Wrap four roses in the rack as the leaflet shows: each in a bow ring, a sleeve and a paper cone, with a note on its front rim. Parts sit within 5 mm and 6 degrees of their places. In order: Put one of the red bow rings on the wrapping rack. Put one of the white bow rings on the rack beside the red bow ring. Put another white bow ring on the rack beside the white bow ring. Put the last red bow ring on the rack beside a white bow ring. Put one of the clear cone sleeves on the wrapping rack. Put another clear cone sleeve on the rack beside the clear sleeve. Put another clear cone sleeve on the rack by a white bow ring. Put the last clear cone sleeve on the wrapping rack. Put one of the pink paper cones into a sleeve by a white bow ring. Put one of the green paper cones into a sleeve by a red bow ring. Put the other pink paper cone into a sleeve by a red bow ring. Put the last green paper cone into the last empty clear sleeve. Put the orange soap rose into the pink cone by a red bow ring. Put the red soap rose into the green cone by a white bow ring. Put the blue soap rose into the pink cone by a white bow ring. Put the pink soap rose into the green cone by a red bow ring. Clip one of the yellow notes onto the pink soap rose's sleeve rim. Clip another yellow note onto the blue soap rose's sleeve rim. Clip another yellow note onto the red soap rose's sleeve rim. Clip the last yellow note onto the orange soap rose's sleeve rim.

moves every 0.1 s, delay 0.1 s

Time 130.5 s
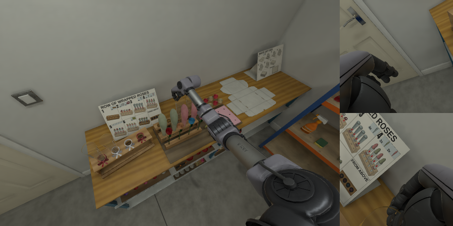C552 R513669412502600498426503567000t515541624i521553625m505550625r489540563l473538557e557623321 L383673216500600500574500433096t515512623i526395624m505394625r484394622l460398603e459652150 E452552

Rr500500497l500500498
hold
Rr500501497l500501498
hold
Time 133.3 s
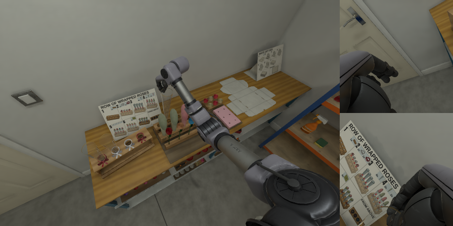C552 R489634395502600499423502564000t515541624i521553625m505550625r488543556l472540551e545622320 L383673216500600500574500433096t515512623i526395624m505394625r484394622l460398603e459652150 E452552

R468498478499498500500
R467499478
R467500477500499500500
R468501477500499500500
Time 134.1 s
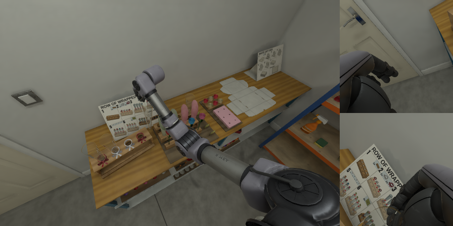C552 R459633374502600499421502561000t515541624i521553625m505550625r488543556l472540551e518625304 L383673216500600500574500433096t515512623i526395624m505394625r484394622l460398603e459652150 E452552

R468500477500499500500
R467500477500498500500
R467500477
R468500477500499500500
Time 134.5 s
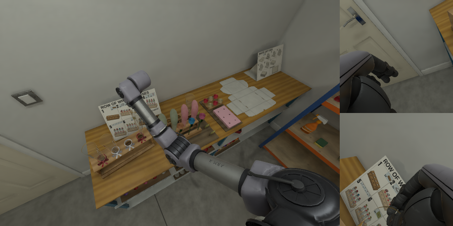C552 R447633365502600499419502559000t515541624i521553625m505550625r488543556l472540551e510624298 L383673216500600500574500433096t515512623i526395624m505394625r484394622l460398603e459652150 E452552

R469500478500499500500
R472500480500498500500
R474500481
R478500484
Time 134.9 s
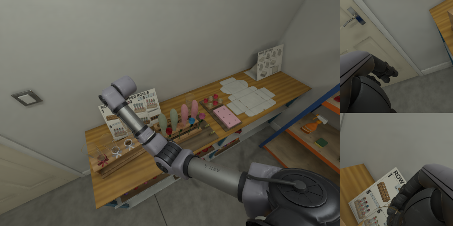C552 R433633355502600499418503557000t515541624i521553625m505550625r488543556l472540551e500620289 L383673216500600500574500433096t515512623i526395624m505394625r484394622l460398603e459652150 E452552

R482501487
R486500490500499500500
R489500493
R492500495
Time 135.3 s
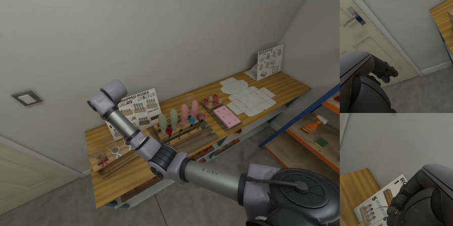C552 R427633350502600499418503557000t515541624i521553625m505550625r488543556l472540551e497618286 L383673216500600500574500433096t515512623i526395624m505394625r484394622l460398603e459652150 E452552

hold
R499500499
hold
hold
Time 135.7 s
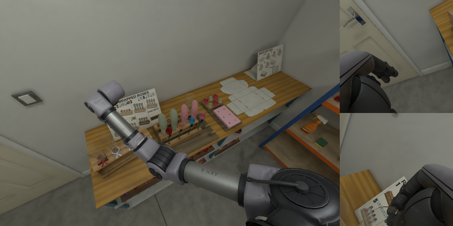C552 R425634349502600499418503557000t515541624i521553625m505550625r488543556l472540551e496617285 L383673216500600500574500433096t515512623i526395624m505394625r484394622l460398603e459652150 E452552

R500504500501500500500
R500508500501499499500
R499512498501499498500
R499513498502499498500
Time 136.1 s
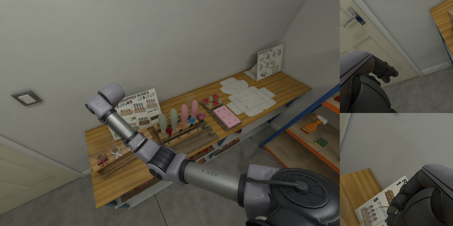C552 R425636349503600500417503556000t515541624i521553625m505550625r488543556l472540551e496618285 L383673216500600500574500433096t515512623i526395624m505394625r484394622l460398603e459652150 E452552

R499517498
R500519500501500499500
R501520500
R500520500
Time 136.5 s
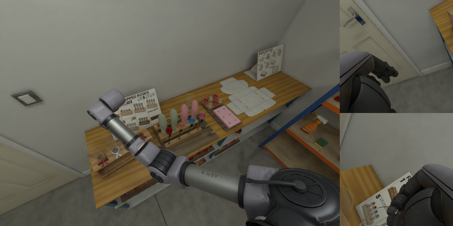C552 R425644349505600502417504556000t515541624i521553625m505550625r488543556l472540551e497621282 L383673216500600500574500433096t515512623i526395624m505394625r484394622l460398603e459652150 E452552

R500521500
R501521501
R501520500
R500517500
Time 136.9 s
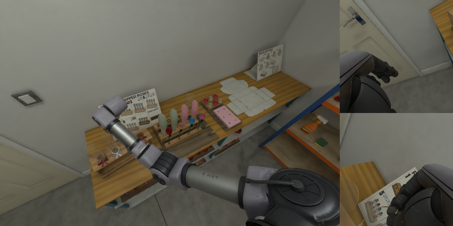C552 R425653349505600501417504556000t515541624i521553625m505550625r488543556l472540551e499624282 L383673216500600500574500433096t515512623i526395624m505394625r484394622l460398603e459652150 E452552

R499514500
R499510500m500497499
R500505500
hold
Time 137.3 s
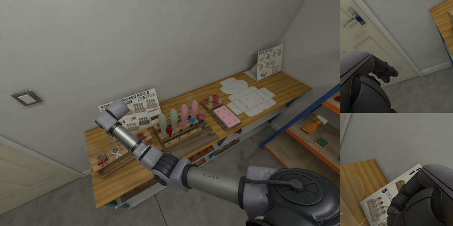C552 R425658349505600501417504556000t515541624i521553625m505551625r488543556l472540551e499625281 L383673216500600500574500433096t515512623i526395624m505394625r484394622l460398603e459652150 E452552

hold
hold
R500501499
R499503499
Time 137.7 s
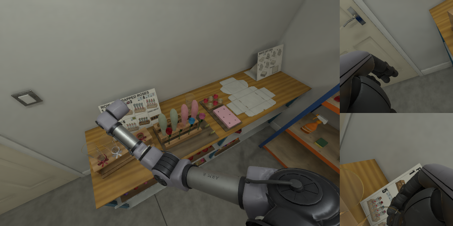C552 R425658349505600502417503556000t515541624i521553625m505551625r488543556l472540551e500625281 L383673216500600500574500433096t515512623i526395624m505394625r484394622l460398603e459652150 E452552

R499505500
R500505500
R500505500
R500506500
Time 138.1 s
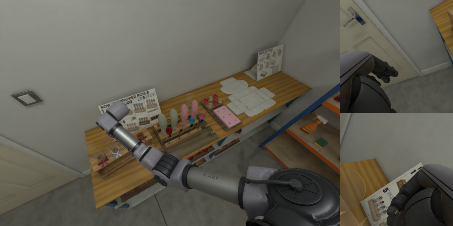C552 R425660349505600502417503556000t515541624i521553625m505551625r488543556l472540551e500625281 L383673216500600500574500433096t515512623i526395624m505394625r484394622l460398603e459652150 E452552

R500506500
R500505500
R500505500
R500505500
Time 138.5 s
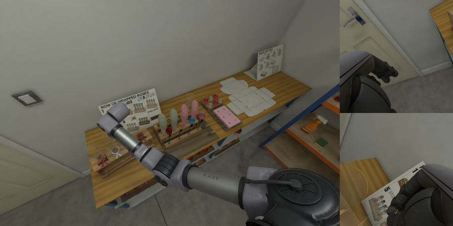C552 R425662349505600502417504556000t515541624i521553625m505551625r488543556l472540551e500626281 L383673216500600500574500433096t515512623i526395624m505394625r484394622l460398603e459652150 E452552

R501506500
R501506500
R500506500
R499505500
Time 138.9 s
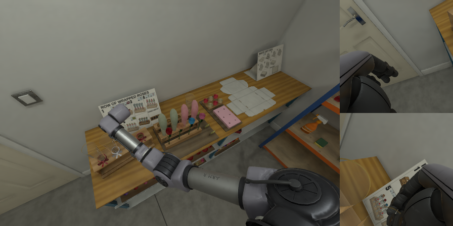C552 R425664349505600502417504556000t515541624i521553625m505551625r488543556l472540551e501626281 L383673216500600500574500433096t515512623i526395624m505394625r484394622l460398603e459652150 E452552

R499505500
R500505500
R500505500
R500505500
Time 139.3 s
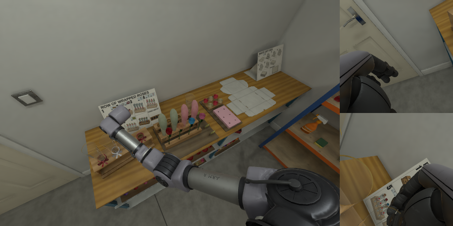C552 R425667349505600502417504556000t515541624i521553625m505551625r488543556l472540551e501626281 L383673216500600500574500433096t515512623i526395624m505394625r484394622l460398603e459652150 E452552

R500500500
hold
hold
hold
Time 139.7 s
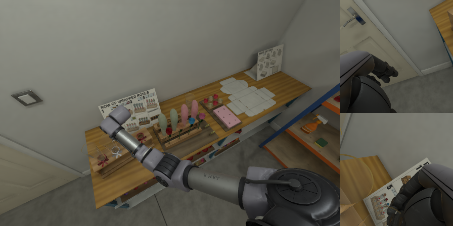C552 R425667349505600502417503556000t515541624i521553625m505551625r488543556l472540551e501627281 L383673216500600500574500433096t515512623i526395624m505394625r484394622l460398603e459652150 E452552

hold
Ri500495499m500496498
hold
Rt500504499i500498499m500498499
Rt500499500i500500499m500501500
Ri500501500
Ri500501500m500501500
Rt500499500i500501500m500501500
Rt500498500i500502500m500502500
Rt500494500i500505500m500506500r500499501l500500501
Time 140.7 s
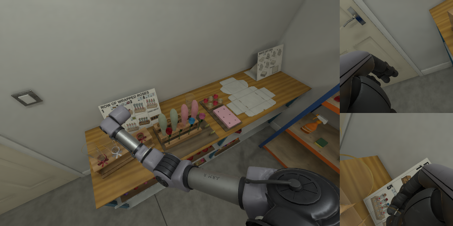C552 R425667349505600502417504556000t515539624i521555625m505552625r488543556l472540551e501627281 L383673216500600500574500433096t515512623i526395624m505394625r484394622l460398603e459652150 E452552

Rt500491500i501509500m500511500r500498505l500499504
Rt500490500i501509500m500511500r500497506l500499504
Rt500494500r500498506l500499505
Rr500499505l500499504
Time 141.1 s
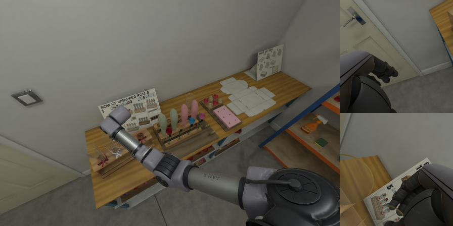C552 R425667349505600502417504556020t515529624i522564625m505564625r489540561l473539555e501627281 L383673216500600500574500433096t515512623i526395624m505394625r484394622l460398603e459652150 E452552

Rr500500504l500499503
Rl500499502
hold
R500497500
R500493500
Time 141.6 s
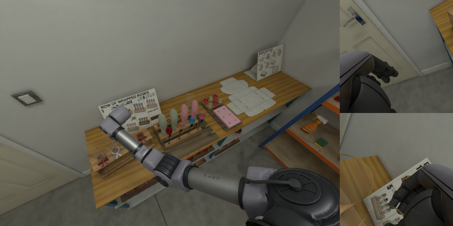C552 R425667349505600502417504556022t515528624i522565625m505566625r489540566l473537559e501627281 L383673216500600500574500433096t515512623i526395624m505394625r484394622l460398603e459652150 E452552

R500488500
R500484500
R501481501
R503479502
